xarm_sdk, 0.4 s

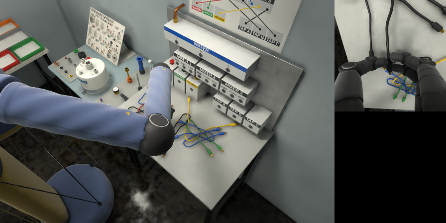R 668 -343 872, 1 -8 -100, 99 12 0, 7, tips 0 -18 158, 15 8 160, -15 15 160. Base. Camera 255 -969 1961, 35 49 -80, 76 -64 -6
arm.set_servo_cartesian([668.4, -342.6, 871.7, -179.8, 4.8, 97.1])
arm.set_gripper_position(37)
arm.move_thumb(0.0, -17.7, 158.3)
arm.move_index(15.2, 7.7, 160.4)
arm.move_middle(-15.2, 15.2, 160.4)
base.move(0.0, 0.0, 0.0)

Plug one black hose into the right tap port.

arm.set_servo_cartesian([668.7, -338.3, 886.1, -179.7, 4.8, 97.1])
arm.set_gripper_position(0)
arm.move_thumb(0.0, -9.8, 154.0)
arm.move_index(15.2, 1.0, 156.3)
arm.move_middle(-15.2, 8.1, 156.9)
